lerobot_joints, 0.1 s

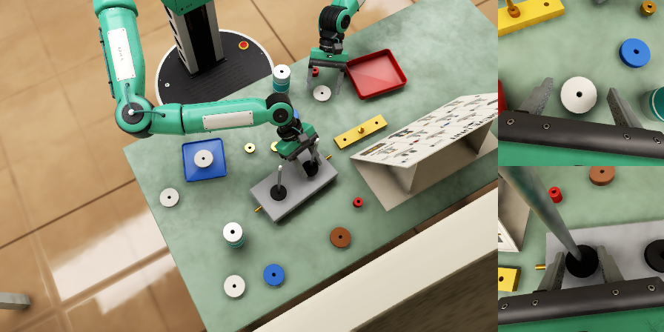R joints 74 21 -83 87 -142 67 -118, 751 -22 61, 66 12 -74, 18 -98 0, 47. L joints 70 60 -90 126 -134 46 -140, 543 167 35, 51 -43 -74, -64 -77 1, 80. Torso joints 505. Base. Camera 1042 -342 1155, -33 15 -93, 51 86 -5
{"right_j1.pos": 73.5, "right_j2.pos": 21.1, "right_j3.pos": -82.6, "right_j4.pos": 87.1, "right_j5.pos": -142.0, "right_j6.pos": 67.4, "right_j7.pos": -118.1, "right_grip.pos": 42, "left_j1.pos": 70.1, "left_j2.pos": 59.9, "left_j3.pos": -90.3, "left_j4.pos": 126.0, "left_j5.pos": -134.1, "left_j6.pos": 46.1, "left_j7.pos": -140.2, "left_grip.pos": 73, "t1.pos": 504.9, "forward.pos": 0.0, "left.pos": 0.0, "turn_left.pos": 0.0}

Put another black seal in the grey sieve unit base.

{"right_j1.pos": 73.1, "right_j2.pos": 21.0, "right_j3.pos": -82.8, "right_j4.pos": 86.9, "right_j5.pos": -142.5, "right_j6.pos": 67.0, "right_j7.pos": -117.8, "right_grip.pos": 34, "left_j1.pos": 70.1, "left_j2.pos": 59.9, "left_j3.pos": -90.3, "left_j4.pos": 126.0, "left_j5.pos": -134.1, "left_j6.pos": 46.1, "left_j7.pos": -140.2, "left_grip.pos": 73, "t1.pos": 504.9, "forward.pos": 0.0, "left.pos": 0.0, "turn_left.pos": 0.0}
